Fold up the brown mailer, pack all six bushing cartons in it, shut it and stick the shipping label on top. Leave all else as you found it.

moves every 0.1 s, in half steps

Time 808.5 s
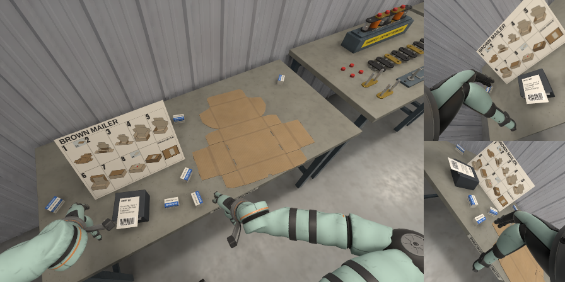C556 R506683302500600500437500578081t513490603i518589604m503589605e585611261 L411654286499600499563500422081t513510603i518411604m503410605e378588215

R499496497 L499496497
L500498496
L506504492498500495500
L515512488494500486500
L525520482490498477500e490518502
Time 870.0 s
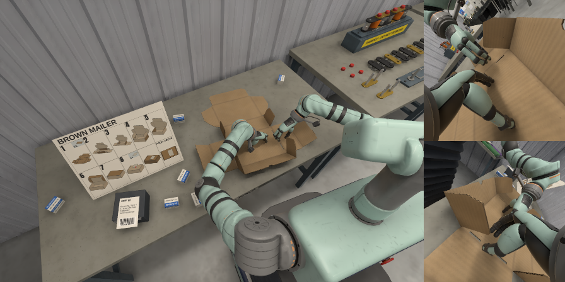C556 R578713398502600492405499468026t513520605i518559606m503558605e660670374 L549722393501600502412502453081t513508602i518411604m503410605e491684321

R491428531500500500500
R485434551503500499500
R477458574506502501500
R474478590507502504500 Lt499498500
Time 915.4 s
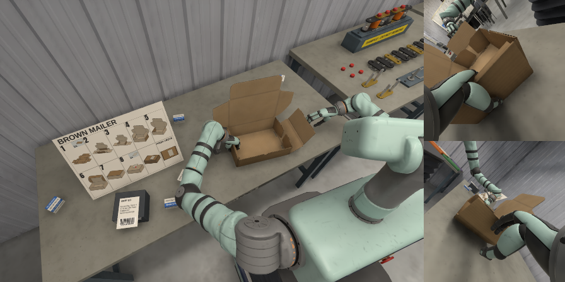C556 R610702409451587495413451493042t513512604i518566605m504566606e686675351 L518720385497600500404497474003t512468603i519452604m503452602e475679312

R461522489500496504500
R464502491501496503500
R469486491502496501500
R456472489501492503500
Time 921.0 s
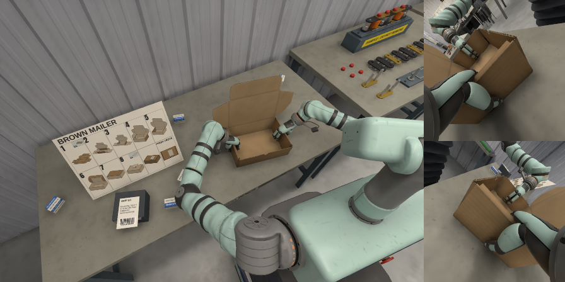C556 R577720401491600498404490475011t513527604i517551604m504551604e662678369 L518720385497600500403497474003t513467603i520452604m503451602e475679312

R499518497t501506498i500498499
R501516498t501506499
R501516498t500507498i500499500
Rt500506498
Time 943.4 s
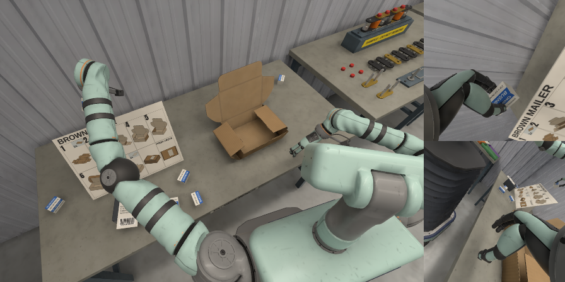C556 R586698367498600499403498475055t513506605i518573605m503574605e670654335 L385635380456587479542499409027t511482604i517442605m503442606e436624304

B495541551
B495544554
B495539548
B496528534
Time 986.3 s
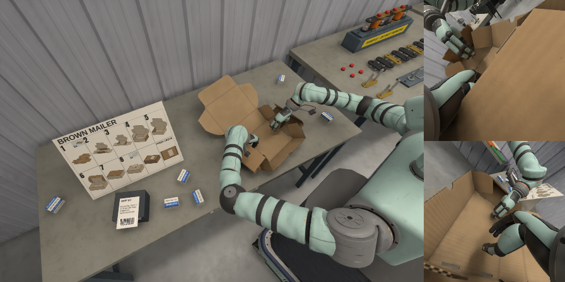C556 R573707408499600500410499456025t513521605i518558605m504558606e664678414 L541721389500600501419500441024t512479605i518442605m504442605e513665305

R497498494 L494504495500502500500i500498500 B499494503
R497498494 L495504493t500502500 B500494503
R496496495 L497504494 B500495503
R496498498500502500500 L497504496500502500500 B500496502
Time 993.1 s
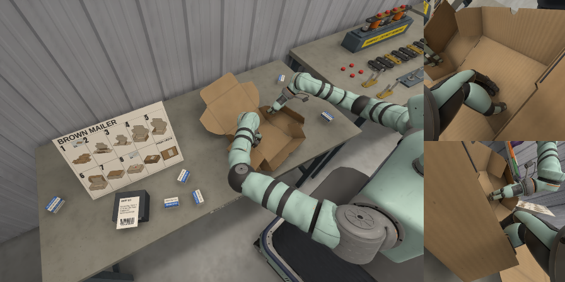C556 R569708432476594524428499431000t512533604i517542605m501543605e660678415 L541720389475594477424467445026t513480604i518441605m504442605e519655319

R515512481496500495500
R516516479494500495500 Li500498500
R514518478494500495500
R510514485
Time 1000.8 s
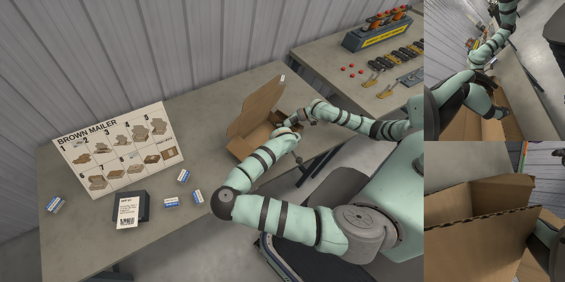C556 R577717422451569552427499432000t514533604i517543605m503543606e682698396 L573690368507599511432513428046t513490604i518432605m503431605e506646296

L395494450517498484500
Rt505528485m502494497 L395498450517498484500
L397502451516498486500
L398504449516498486500
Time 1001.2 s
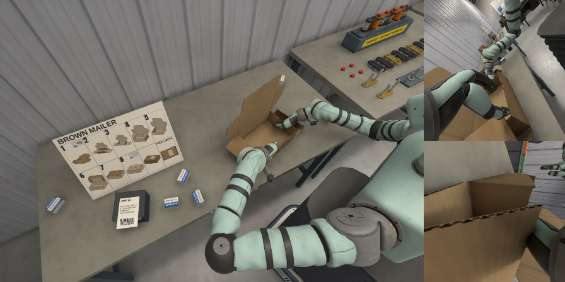C556 R577717422450569552427499432000t514533604i517543605m504543606e682698396 L551689358518595524435530430046t513490604i518432605m503431605e503646267

Rm501492496 L401506451518498482500
L403516470525496477500
Rm500491495 L404530493533494472500e535600462
L417542518539494468500e547642500
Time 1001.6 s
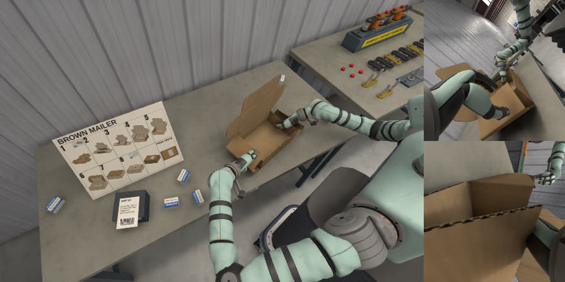C556 R577717422450569552427499432000t514533604i517543605m504543605e682698396 L530693354535583544445556438046t513490604i518432605m503431605e509658251

L432550535540494467500e559654535
L452548536534492470500e558626553
L469540529525494477500e548588550
L487524516514496489500e528546533
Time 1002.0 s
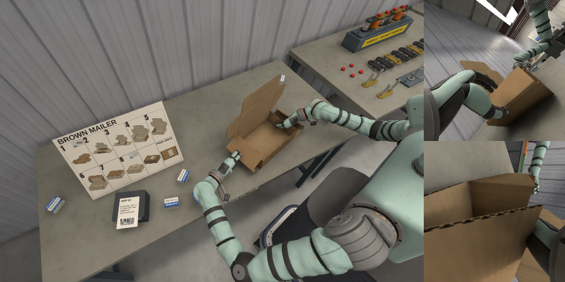C556 R577717422450569552427499432000t514533604i517543605m504543605e682698396 L520702361548562562461579452046t513490604i518432605m503431605e521685260

hold
L502500501500498500500
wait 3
Rt503528485
L504498502
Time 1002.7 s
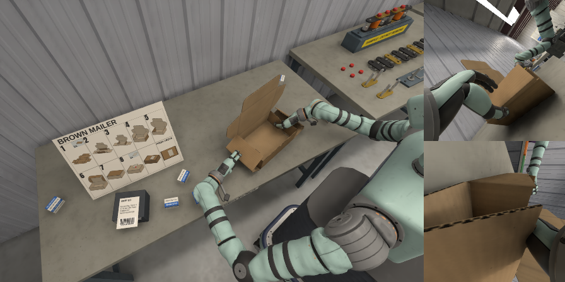C556 R577717422450569552427499432000t514533604i517543605m504543605e682698396 L520703361547561563462579452046t513490604i518431605m503431605e522687261

hold
hold
hold
L510512519e513520527
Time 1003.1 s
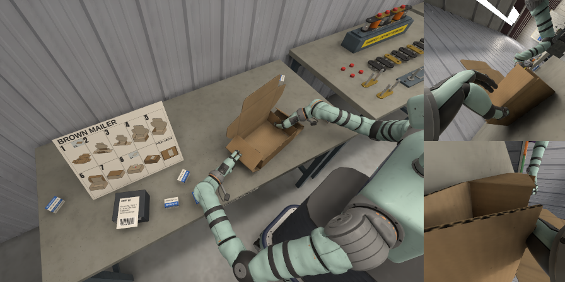C556 R577717422451569552427499432000t513533604i517543605m504543605e682698396 L521703362547561563462579452046t513490604i518431605m503431605e522687261

L518526539500502500500e527536548
L524522540e529534544
L529510531499500502500e525526531
L526492523492502507500e510510521
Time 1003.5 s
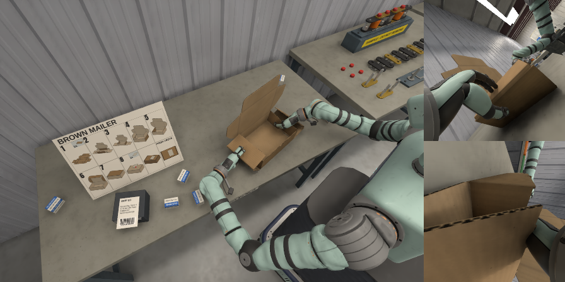C556 R577717422451569552427499432000t513533604i517543605m504543605e682698396 L526708370548562562460578452046t513490604i518431605m503431605e528694270

L524480519487506511500e489492517
L521478520485508512500e477480518
L519480519484510514500
L520480517485510515500
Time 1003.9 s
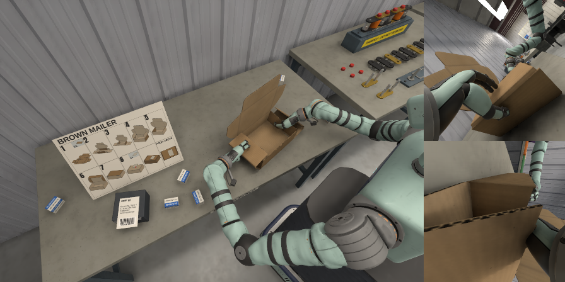C556 R577717422450569552427499432000t513533604i517543605m504543605e682698396 L530704374545574551449568446047t513491604i518431605m503431605e524690274

L522484518486508513500
L523486516486508513500
L523490516486510513500t499499500
L525492517485510515500
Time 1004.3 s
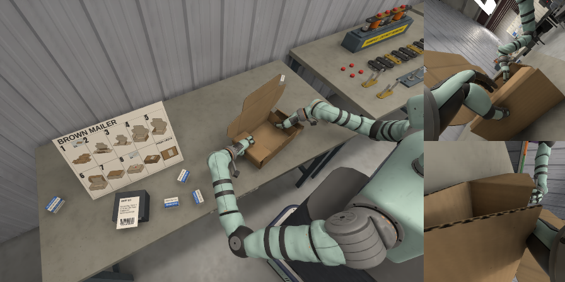C556 R577717422450569552427499432000t513533604i517543605m504543605e682698396 L535702378540583539439556444048t513491604i518431605m503431605e520685279

L523496516485508515500
L517508511489504512500
L511520506492502512500t500496501
L507524504490500511500t501495501
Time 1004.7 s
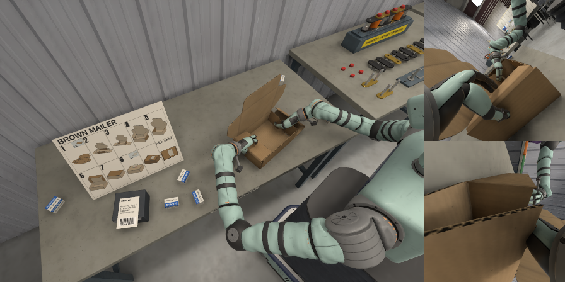C556 R577717422450569552427499432000t513533604i517543605m504542605e683698396 L537706379532590531432544441050t512493605i518431605m503431605e518682283

L504522505490500511500t501494501
L503512504494500508500t501497500i500501500
Lt501493499i499506499m500503500
L503500499t501487498i499511499m500505500
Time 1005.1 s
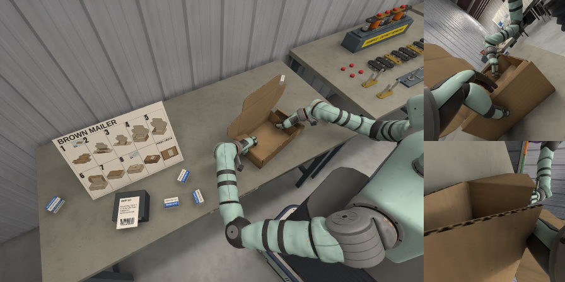C556 R577717422450569552427499432000t513533604i517543605m504542605e683698396 L538708380528592527431539439045t513490605i518433605m503432605e517681284

Lt501484498i499512499
Lt500490499i500505500m500502500
L504498502499500502500t501482497i500509498m500506499
L504506502494500508500t502471493i500516496m500509498
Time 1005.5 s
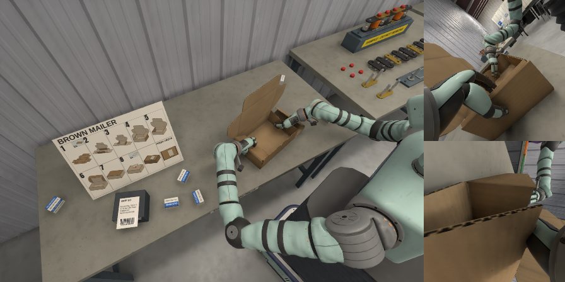C556 R577717422450569553427499432000t513533604i517543605m504542605e683698396 L537709380527593526430537439037t512487604i517438605m503437605e517681284

L504516505485500515500t503464488i500521493m500511497
L505526503480500521500
L504536500478500525500t504464487i499522493m500512497
L504542497479502523500
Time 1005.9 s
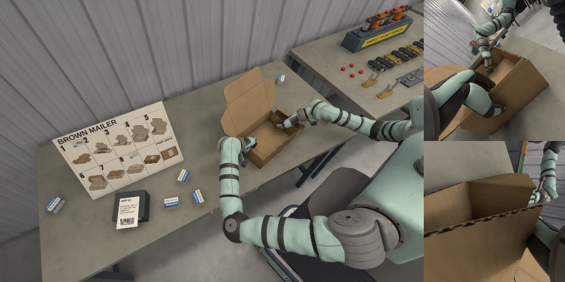C556 R577717422450569553427499432000t513533604i517543605m504542605e682698396 L537711379513598514426519435023t512478603i517444603m503441603e515676288

L500542496482502518500m501509499
Rt502528485i498481490m500493496 L500522500489500512500t503478491i500517495m501509499
L501514498493500510500t501484494i500516494
L499516497494500508500i500519493m500507499
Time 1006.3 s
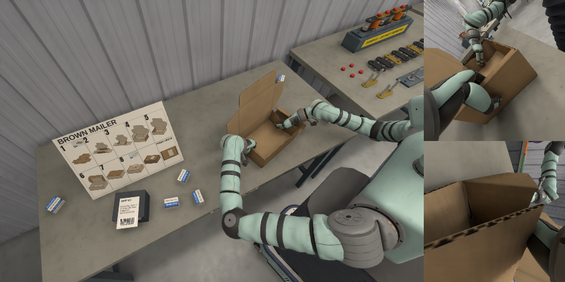C556 R577717422450568553427499432000t513533604i518543606m504542605e683698395 L537715379505600507425508434003t514466600i516450603m504449603e514674290

L496520495493500505500t502482492i500517493
L494518495t503479490i501518493m500508498
L494518495495500504500i500519492
L495518493
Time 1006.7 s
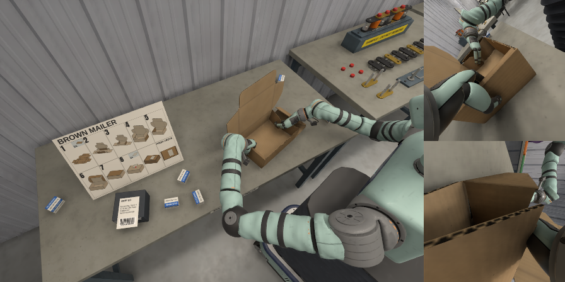C556 R577717422450568553427499432000t513533604i518543606m504542605e683698395 L537715379502600504425504434003t514464600i516449604m504449604e514673291

Ri497482491m500494497
hold
hold
L504514497t501490496i500511497m500505499
L509512500t500501500i500501500m500501500
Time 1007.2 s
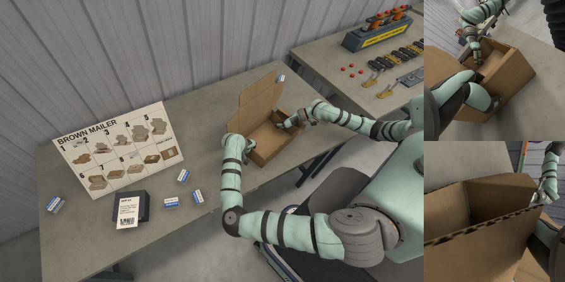C556 R577717422450569553427499432000t513533604i519543606m503542605e683698396 L537715379502600504425504434003t514465600i517450604m504449604e514673291

Rt502527486m501495498 L509516500t500499500
L506518501
L504514500
L505510498t501496499
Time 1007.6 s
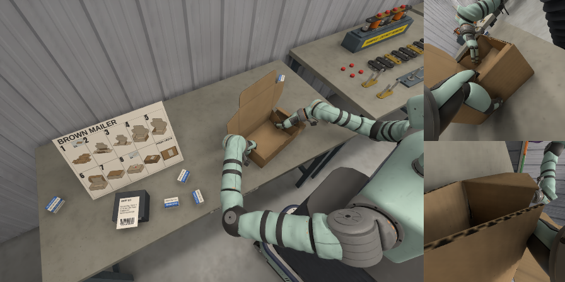C556 R577717422450568553427499432000t513533604i519544606m503542606e683698395 L537719379501600503425503434007t513469602i517449604m504449604e515674291

Ri497481490m501494496 L503506499
L502504501t501494498
hold
L503502499t500503502i500499501m500499501
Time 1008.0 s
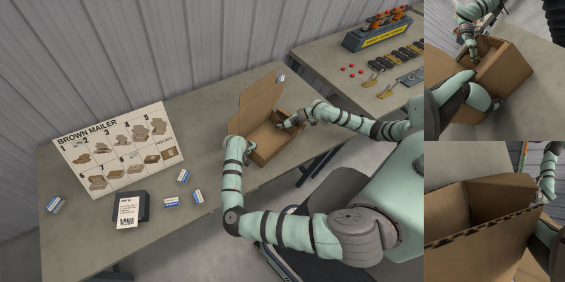C556 R577717422450568553427499432000t513533604i518543606m504542605e683698395 L538720379501600503425503434007t513469602i517449604m504449604e515675292

Lt500499501i500501500
Lt500496500i500503499m500501500
hold
Lt502484494i500509497m500505498
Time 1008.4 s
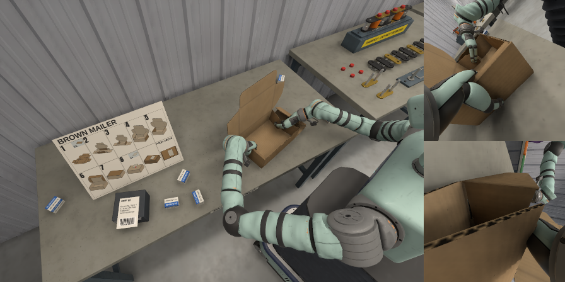C556 R577717422450569553427499432000t513533604i518544606m504542605e683698395 L538720379501600503425503434008t513470603i517450604m504449604e515675292

Lt503474487i500516493m500508496
Lt504471484i499517492m500509496
Lt504471484i499517492m500509497
L503500499t504471484
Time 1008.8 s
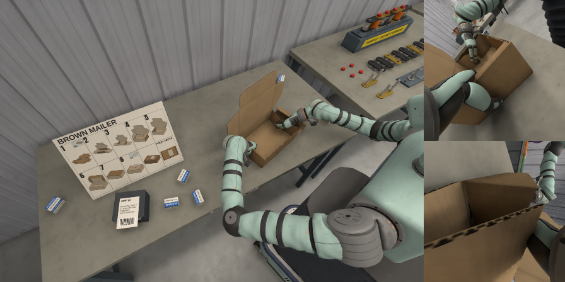C556 R577717422450569553427499432000t513533604i518544606m504542605e683698395 L538720379501600503425503434003t513468603i514452603m503452604e515675292

hold
Rt501527486i497480490
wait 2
L502506501502498496500
L502512501
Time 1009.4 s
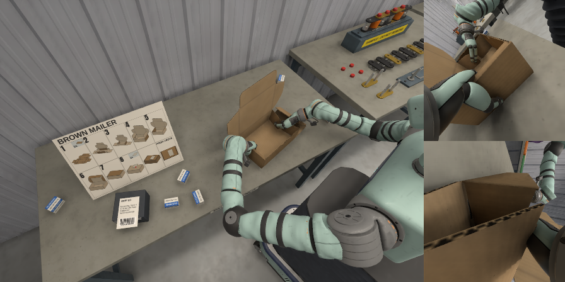C556 R577717422450569553427499432000t513533604i519544606m504542605e683698395 L538720379502600503425504434003t513469603i516453603m503452604e515675291

L503516499504500497500
L503522499
L503526499502500496500
L501528498
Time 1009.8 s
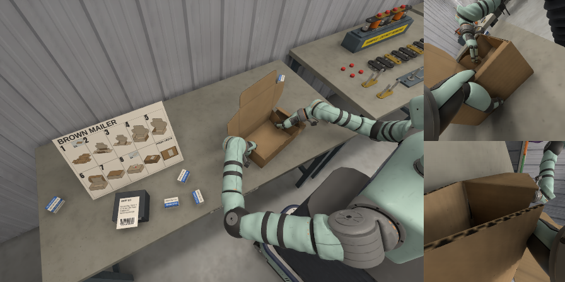C556 R577717422450569553427499432000t513533604i519544606m504542605e682698395 L538720379503600505425505434003t513469603i516454603m503453604e516676291

L501530498
L501532498
hold
hold
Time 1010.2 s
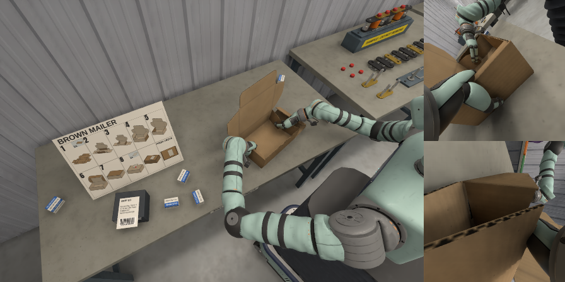C556 R577717422450569553427499432000t513533604i519543606m504542605e682698396 L538720379503600505425505434003t513470603i516454603m503453603e516676291

L501532498503500495500t504473486i501514493m501506497
Lt503478490i501510496m501504498
Lt502482493i501507497m500502499
L500532500503502495500t502484494i502505498m500501499
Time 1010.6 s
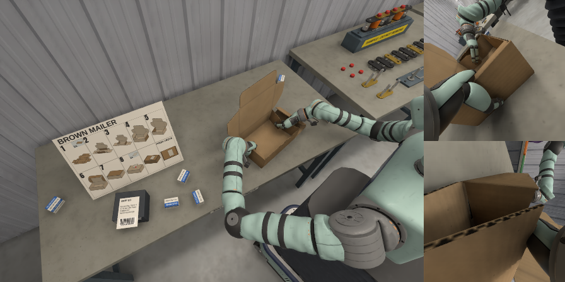C556 R577717422450569553427499432000t513533604i519543606m504542605e682698396 L538720379503600505426506433004t513471603i516455603m504454603e516676291

Lt502486495i501504499m499500500
L501532498502500496500t501487496i501503499m500499500
L501532498t501487496i500502499
Lt501488497i500501500
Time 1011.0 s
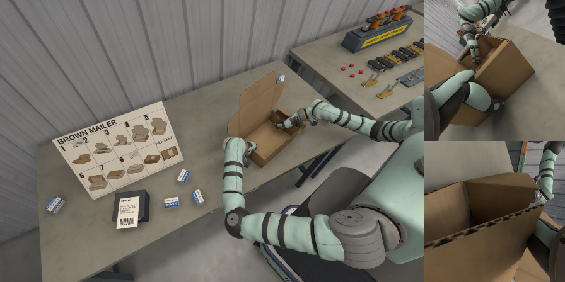C556 R577717422450569553427499432000t513533604i519543606m504542605e682698396 L538721380504600506426507433006t513473604i517455603m503453603e516677291

Lm500499501
Lt501488497
Li500501500
Lt501487496i500502499
Lt502477491i499508496m500504498
L500532496t504467483i499515492m501508496
Lt504466482
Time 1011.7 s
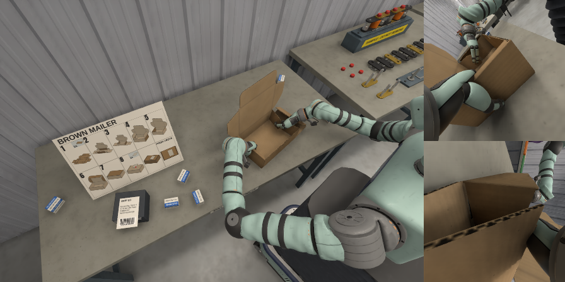C556 R577717422450569553427499432000t513533604i519543606m504542605e682698396 L538721379504600506426507433004t513472604i517456603m504455603e516677291

Lt505466482i500515492m500507497
L500532496501502498500m500506497
hold
L497530496
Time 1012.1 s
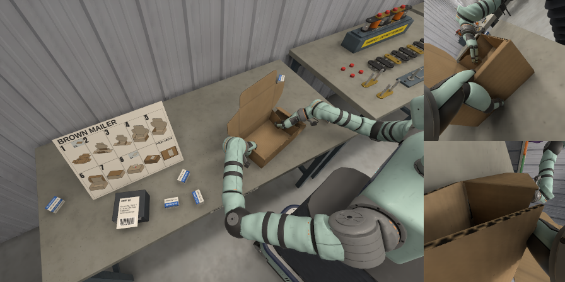C556 R577717422450569553427499432000t513533604i519543606m504542605e682698396 L538721379503600505425506434003t513472604i516456603m504455603e516676291

hold
hold
Rt500517493i498487494m500497498 L499522497500500500500
R498504499t500503499i500498499m500499500 L500514496497500501500
Rt500499500i499501500m500501500 L499506497496500503500
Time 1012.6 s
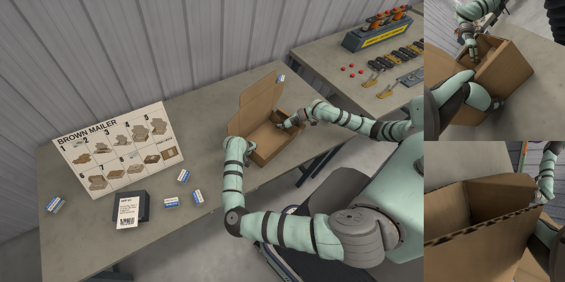C556 R577717422450569553427499432000t514532604i521543606m504542605e682698396 L538721379502600504425504434003t513471604i516455603m504455603e516676292

Rt500499499i499502500m500502500 L499500497495500506500
R499502497t500499500i500502500m500503500 L499498497495500506500
R497500494t500498500i500502500m500503500 L501498498
R494492490t499493500i500509499m500509500 L501498498499500502500
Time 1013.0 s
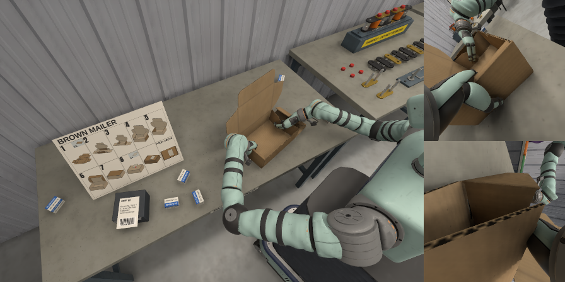C556 R577717422450569553427499432003t514530604i520546606m504545605e682698395 L538721379498600500425499434003t513470604i515454603m504453603e515674293

R496482487t499486500i499513499m500513500
R498464486t499482500i499514500m500513500
R500444487t499484499m500510500
R504430488496500498500t500493499i499504500e489480526
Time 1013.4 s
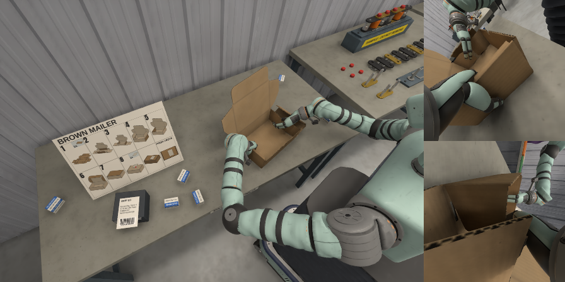C556 R576709420450568553427499432033t513514604i518560606m504558605e682697398 L538721379498600500425498434003t513470604i515454603m504453603e515674293

R506422489494500495500t500501500e485470537
R505418494489500487500t500504501e478452556
R505420498479500480500t500506501
R510430503470502475500
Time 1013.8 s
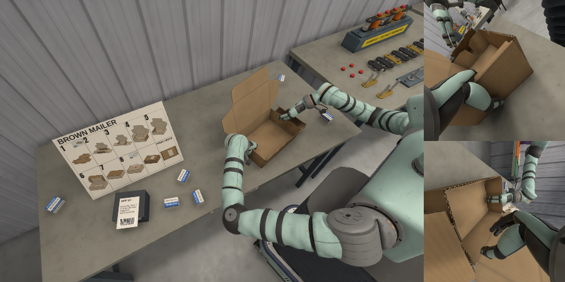C556 R577692418457577546427500432034t513515604i518561605m504561605e678686409 L538721379498600500425498434003t513470604i515454603m504453603e515674293

R519442512464502474500 Lt504469484i501518491m500509496
R534456529459500479500
R549468545455500488500
R560480554451500495500e530476507
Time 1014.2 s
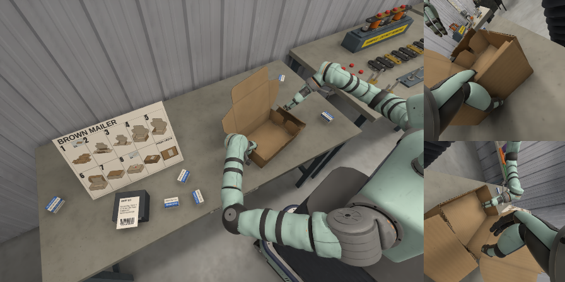C556 R585683423470593520426491434031t513518605i518561605m504561605e679672419 L538721379498600500425498434003t513470604i517454604m504454604e515674293

R565492556453502500500e532490499
R565498554457502500500e528492499 L501498498
R558500548462500500500e520490501
R548500538468500501500
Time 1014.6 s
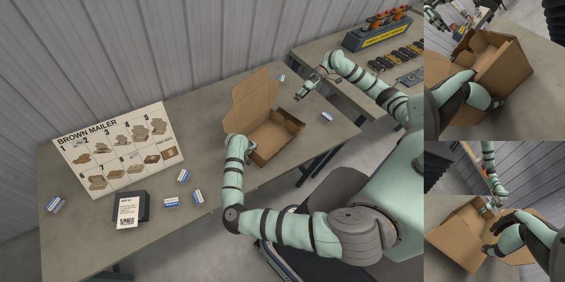C556 R599682434470595489425469441031t513518605i518561605m504561605e686669419 L538721379498600500425498434003t513470604i517454604m504454604e515674293

R536500530475502501500
R519498515487502500500
R505498503
hold
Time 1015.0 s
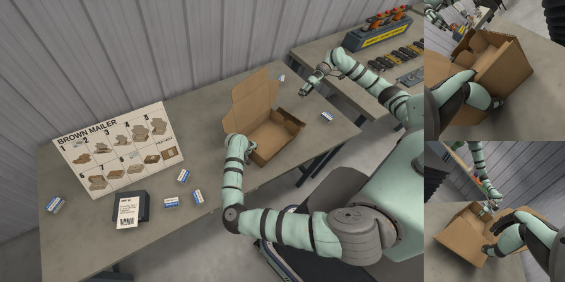C556 R603683438469592478425462446031t513518605i518561605m504561605e687668419 L538720379498600500425498434003t513470604i517454604m504454604e515674293

hold
hold
hold
L500498496
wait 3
R504516505488504519500t500494500i500506500m500506500 L499498497
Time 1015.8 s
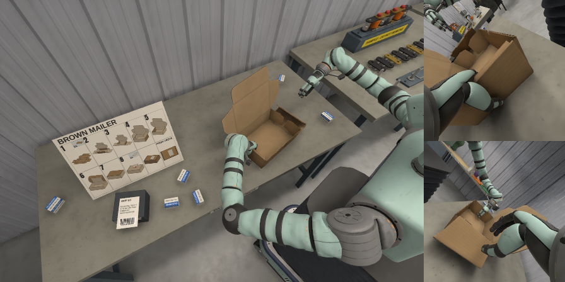C556 R603683439467592477426460446031t513518605i518561605m504561605e687668419 L538720379498600500425498434003t513470604i517454604m504454604e515674293

R510536512476510537500t500489500i500511500m500511500
R511550514472512542500t500488500i500511500m500511500
R507560513473512538500t500492500e473574457
R501570503483508527500e463566458
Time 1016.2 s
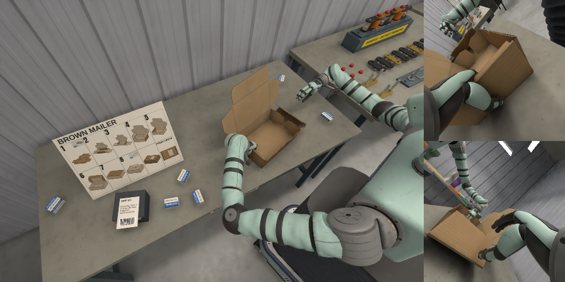C556 R604695441440572464438430464053t512506605i518572605m504572605e686683410 L538720379498600500425498434003t513470604i517454604m504454604e515674293

R497578494492504516500
R495568493i500501500
R490552488
R476534476
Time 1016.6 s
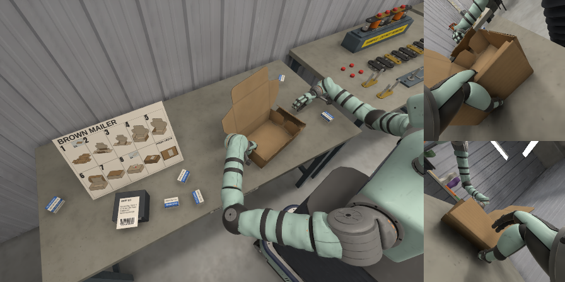C556 R602709439437568463441426466055t512505605i518573605m504573605e680690405 L538721379498600500425498434003t513470604i517454604m504454604e515674293

R466520466
R464504465
R468494470500500500500
R473488470 Lt505469483m500509495
